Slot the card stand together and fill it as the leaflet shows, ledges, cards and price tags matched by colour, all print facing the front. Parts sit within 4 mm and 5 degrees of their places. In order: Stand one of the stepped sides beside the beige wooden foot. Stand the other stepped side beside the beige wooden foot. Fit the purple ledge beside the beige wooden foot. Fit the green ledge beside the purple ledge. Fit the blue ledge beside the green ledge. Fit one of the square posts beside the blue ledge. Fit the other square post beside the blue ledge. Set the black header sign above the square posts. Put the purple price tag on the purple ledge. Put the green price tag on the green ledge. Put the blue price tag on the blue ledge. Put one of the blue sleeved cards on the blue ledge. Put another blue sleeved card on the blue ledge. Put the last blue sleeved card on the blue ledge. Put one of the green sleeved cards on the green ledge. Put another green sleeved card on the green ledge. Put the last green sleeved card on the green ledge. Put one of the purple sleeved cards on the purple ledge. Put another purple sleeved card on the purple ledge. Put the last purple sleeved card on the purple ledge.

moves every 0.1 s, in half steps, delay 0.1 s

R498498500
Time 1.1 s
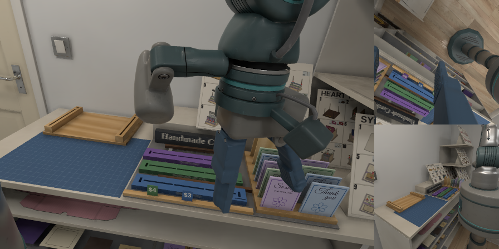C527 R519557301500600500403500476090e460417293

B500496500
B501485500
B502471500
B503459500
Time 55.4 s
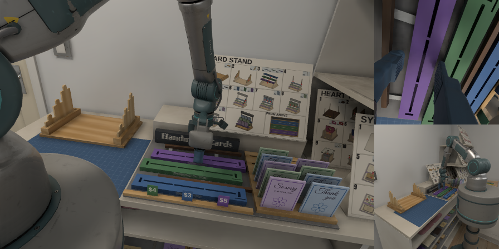C527 R520613401499600492488492401057e492467367

hold
hold
R498498500
R498500500
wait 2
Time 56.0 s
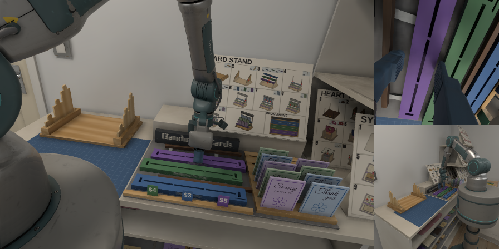C527 R520613401499600492488492401057e492467367

hold
R491496491504500500500
R482496484508500499500
R475498477510500499500
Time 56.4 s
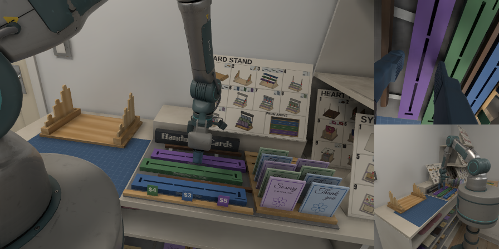C527 R520614401499600493488493401057e492466367

R473500477510500499500
R482504484508500499500
R491510493
R497508494
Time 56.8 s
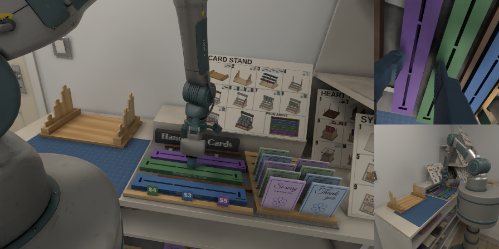C527 R515614397501600500487500401057e491463365

R497502488
R496502482
R496500480
R498494488498500500500
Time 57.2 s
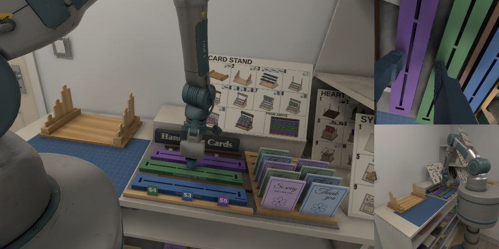C527 R515615395500600500487500401057e491463365

R506486501496500501500
R517484520494500501500
R522492529492500501500
R522498529490500501500
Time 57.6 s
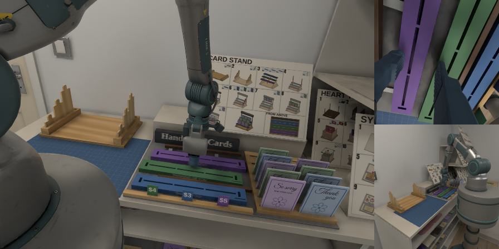C527 R517613397500600497487497401057e491463364

R517500522492500501500
R507498511
hold
hold
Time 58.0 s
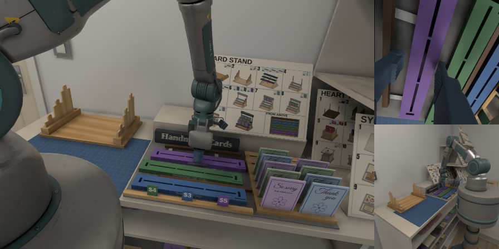C527 R520613401499600492487492401057e492467367

hold
R500508498
R499518496
R499522496
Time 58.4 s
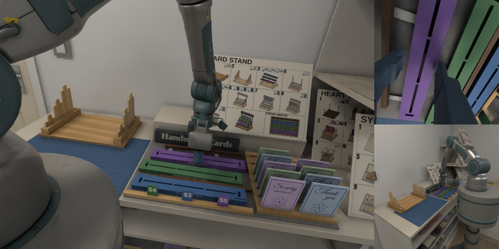C527 R520615401499600492487492401057e492468367

R500520498
R498512498
hold
hold
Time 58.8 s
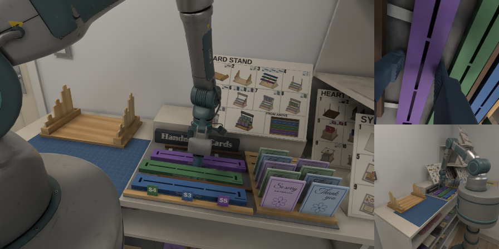C527 R520619401499600492487492401057e493471369

R498496496500500500483
hold
hold
hold
hold
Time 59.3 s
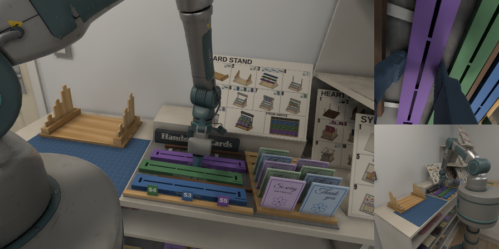C527 R520619401499600492487492401052e493471369

hold
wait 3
R498478498
R496458499
R480444501
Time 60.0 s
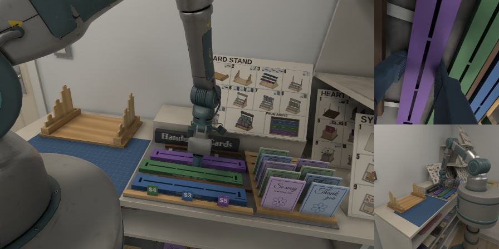C527 R520617401499600492487492401051e493470368

R460442505
R433448515
R414456523
R407464528
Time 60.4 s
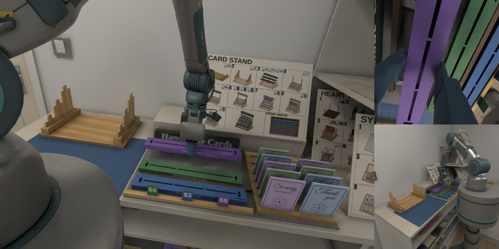C527 R512606403499600492487492401051e485460366

R405470528
R403470527
R403470527
R401472527
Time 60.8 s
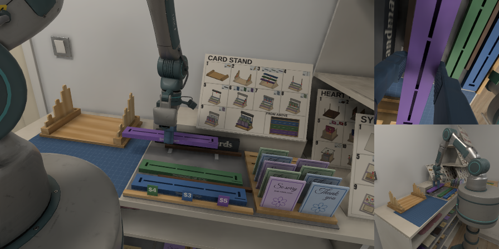C527 R494600409500600492487492401051e471454369

R399476529
R399478529
R399478527
R399478527
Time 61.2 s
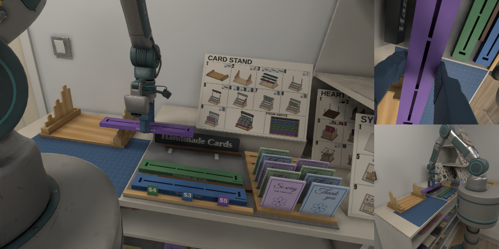C527 R469595416500600492487492401051e457451370

R397480527
R399486527
R400492525500502502500
R403494527
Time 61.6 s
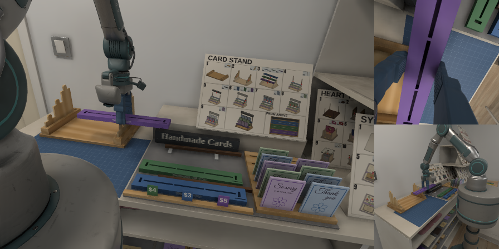C527 R447591422500600492487492401051e444450371

R403496529
R401498530
R399500528
R407502527
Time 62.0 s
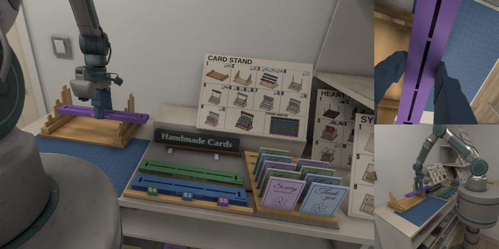C527 R426591429499600492487492401051e432453374

R420510523
R444520518
R463526509
R482520502
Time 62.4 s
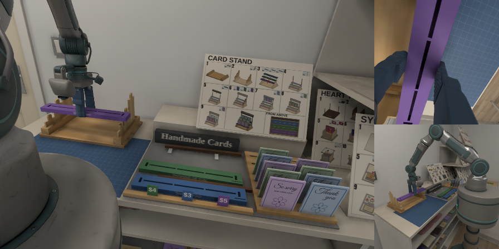C527 R408594434499600491486491401051e423459377

R496512499
R502504498
hold
hold
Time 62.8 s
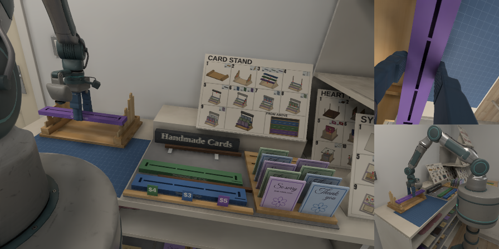C527 R406598435499600492487492401051e421461378

hold
hold
hold
R504496497
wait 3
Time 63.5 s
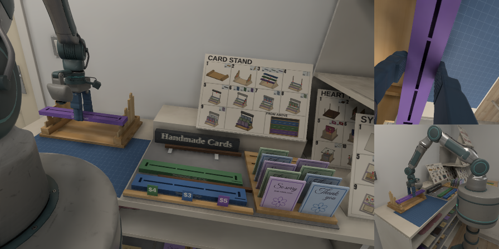C527 R406598435499600492487492401051e421461379

R500498498
R500504498
R500506498
R500506498
R500504498
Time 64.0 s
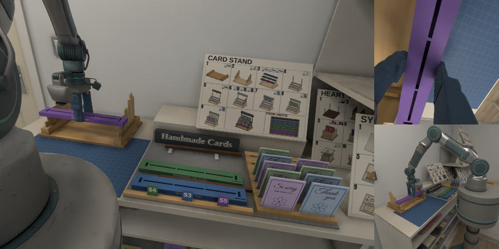C527 R406599435499600492487492401051e421462379

R499504496
R501502496
R502504498
R502506498
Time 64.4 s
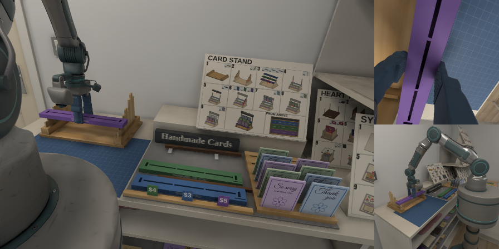C527 R406600434499600492486492401051e421463380

R500508498
R500508498
R500508498
R500508498
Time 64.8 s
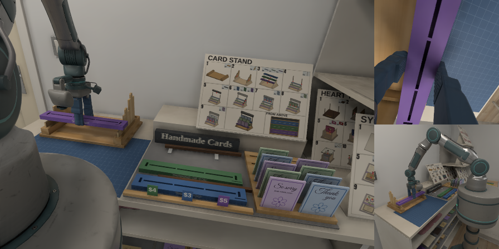C527 R406603435499600492487492401051e421464381

R500508498
R500506498
hold
R502496498
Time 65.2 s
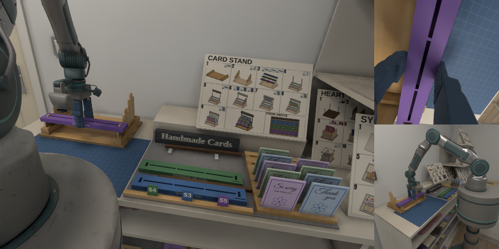C527 R406605435499600492486492401051e420466381

hold
hold
hold
hold
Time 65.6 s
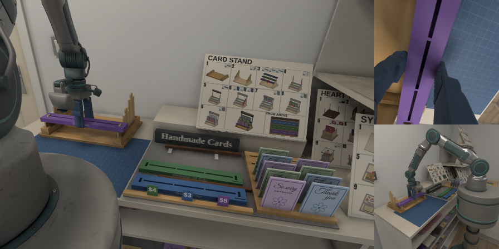C527 R406605435499600492487492401051e420466381

hold
R500498498500500500514
R500498498500500500507
hold
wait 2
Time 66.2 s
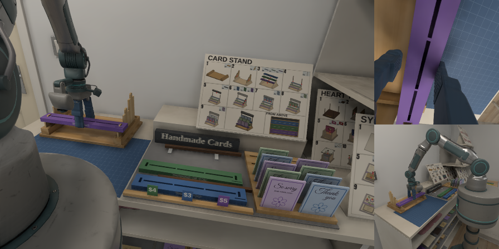C527 R406605434499600492487492401058e420466382

hold
R501494496
R501476496
R505458495
R520450487
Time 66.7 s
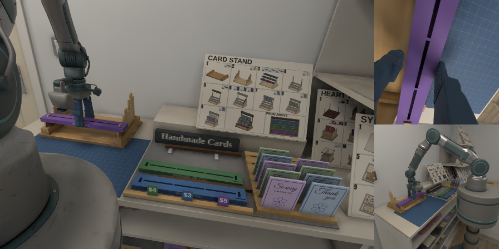C527 R406603434499600492487492401058e421464381

R541452478502500500500
R570468468
R591488457
R601502456500500500500
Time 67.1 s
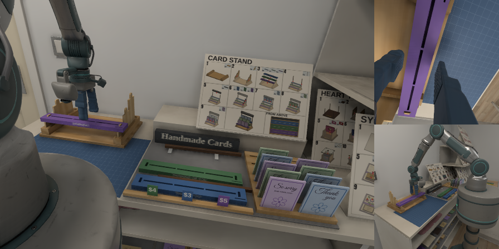C527 R415594430499600493487493401058e426455375

R603508456502500498500
R601510454502500498500
R599512454502500498500
R598514452502500498500
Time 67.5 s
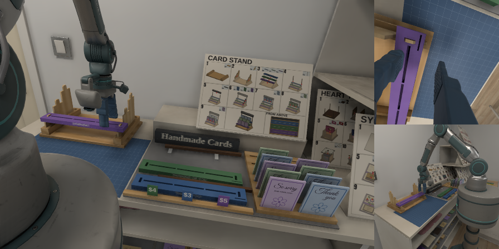C527 R437596421499600494487494401058e439451372

R600514452502500498500
R602512452502500498500
R603510454502500498500
R603510454502500498500
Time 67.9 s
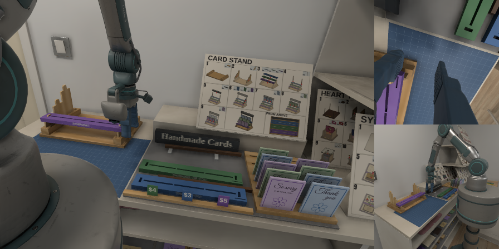C527 R460599411499600496487496401058e453450370

R603510454504498497500
R603510454
R603510454502500498500
R601512455
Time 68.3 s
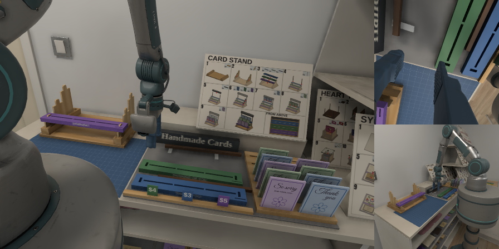C527 R482602401499600498488498401058e468450366

R597516455502500498500
R589520458
R578522464
R559526472
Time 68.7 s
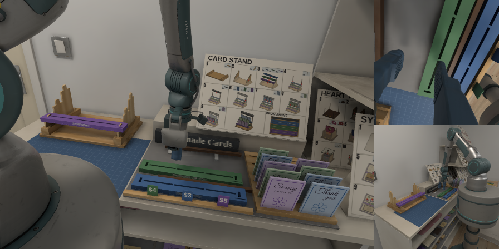C527 R501605393499600500488499401058e483453361

R540528481
R521524491502500498500
R505516495
hold
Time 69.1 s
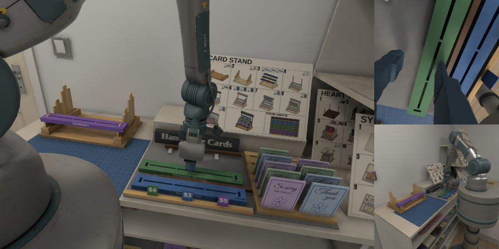C527 R514612388499600500488500401058e491459360

R498500498
hold
hold
hold
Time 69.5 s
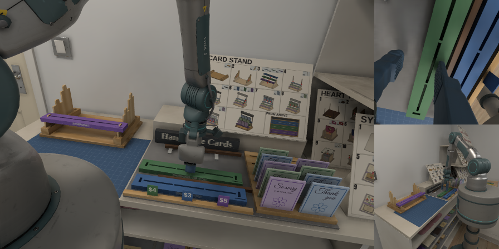C527 R514613388500600500488500401058e492460361

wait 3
R498502498
R498508498
R498510498
R498510498
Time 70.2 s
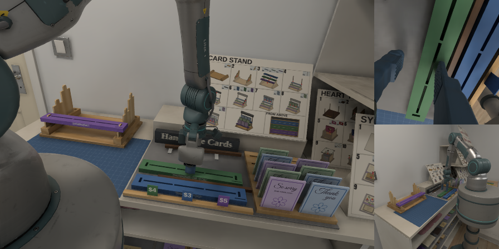C527 R513614388500600500487500401058e492460361

R501504506
R502504518
R501504526
R501502526500500500500
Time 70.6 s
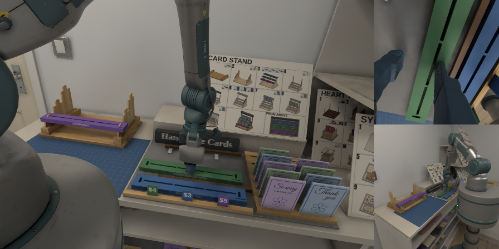C527 R514615390500600500487500401058e492462363

R500494514
R500488500500500500500
R498486484494502501500
R494492472490504501500
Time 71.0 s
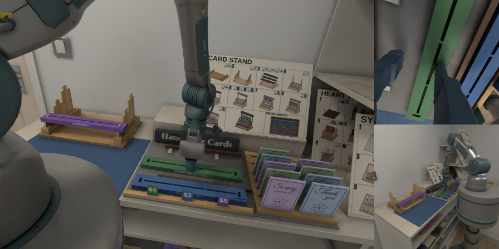C527 R514614393500600499487499401058e491462364

R494496473490502501500
R497496478492502501500
hold
R497498496
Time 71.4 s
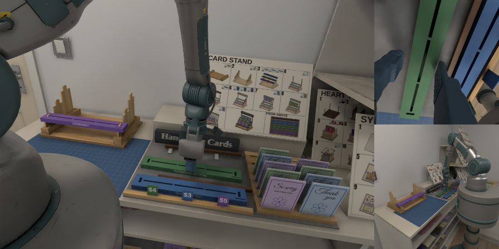C527 R514613388499600492485492401058e491461363

hold
hold
R497508496
R497518494
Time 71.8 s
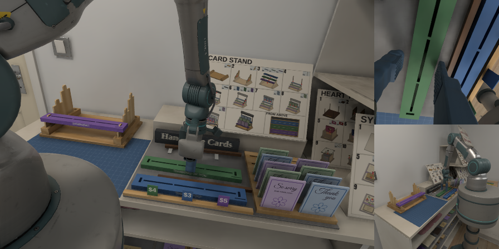C527 R513613388499600492485492401058e491461363

R499524496
R500520498
R498512498
hold
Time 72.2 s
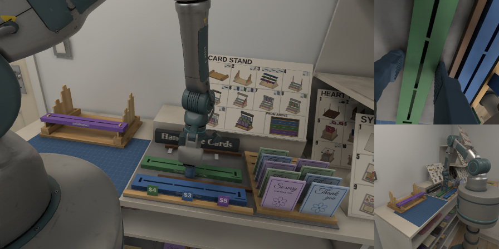C527 R513619388498600492485492401058e493465365

hold
R500496498500500500482
hold
hold
hold
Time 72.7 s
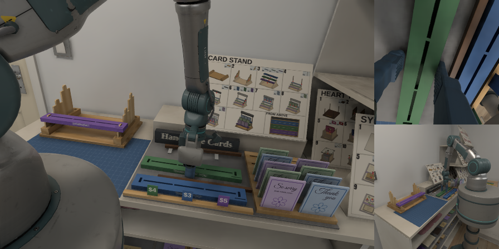C527 R513619388499600492485492401052e493466365

hold
hold
R497478496
R496456499
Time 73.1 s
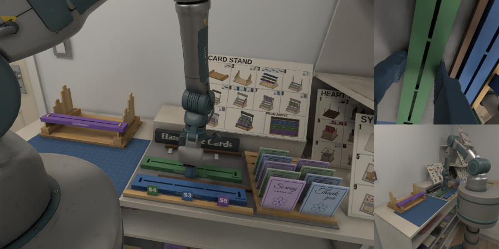C527 R513619388499600492485492401051e493466365

R485432506
R468420515
R446424528
R429440539
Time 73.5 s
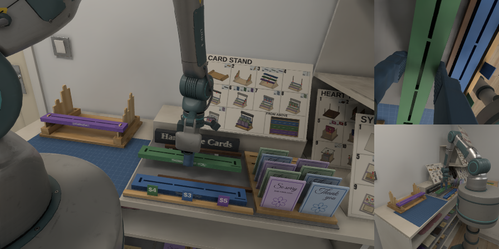C527 R510606390499600492485492401051e486456361

R416456545500498500500
R412466548
R408472550
R409476554
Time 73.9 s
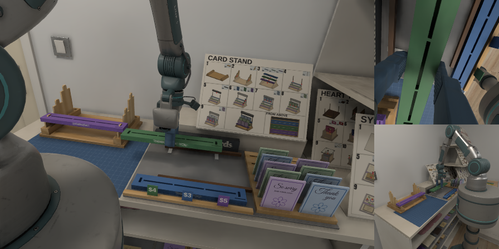C527 R493596400500600492486492401051e472449363

R407478554
R406480552
R406480552
R407480556
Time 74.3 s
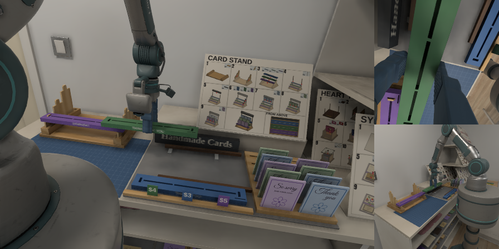C527 R473592411500600492486492401051e459447366

R407480556
R407482554
R404480552
R404478552
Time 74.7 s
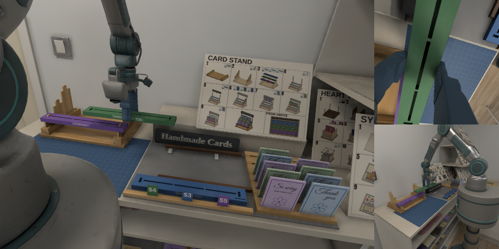C527 R453588424500600492486492401051e447449370

R404478552
R402478552
R404480550
R410482549
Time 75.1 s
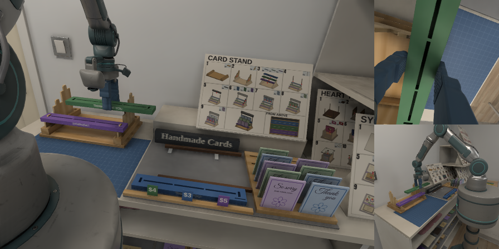C527 R434584434500600492486492401051e436452373

R418486546
R425494541
R440506531
R460516520
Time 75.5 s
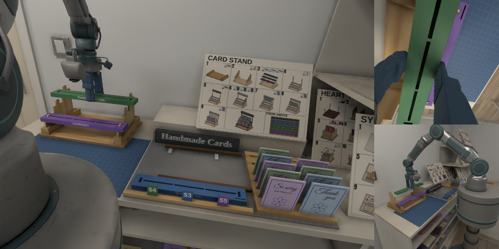C527 R413581446500600492486492401051e426458377

R481520509
R496516503
hold
R502500498
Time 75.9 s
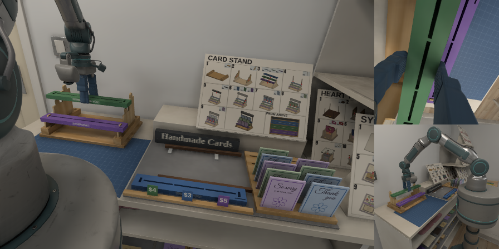C527 R408586449499600492486492401051e423463380

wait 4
R502496498
hold
R502496498
hold
hold
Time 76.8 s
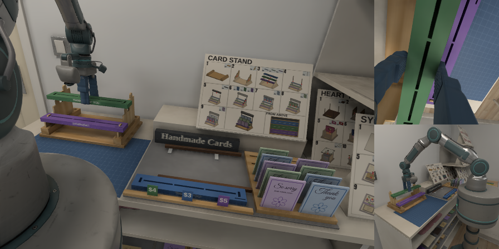C527 R408586449499600492486492401051e423463380

R502498498
R502500498
R502504498
R502504498
R502504498
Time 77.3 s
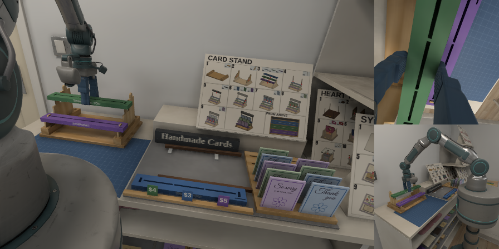C527 R408587449499600492486492401051e423463381

R500504498
R500506498
R500504498
R500504498
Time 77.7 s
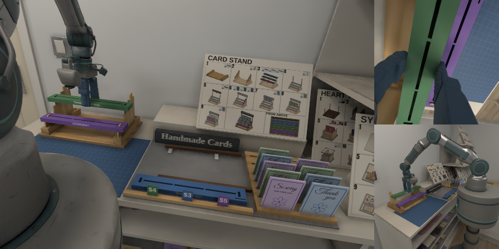C527 R408589449499600492486492401051e423464381

R502506498
R502508498
R502506498
R500506498
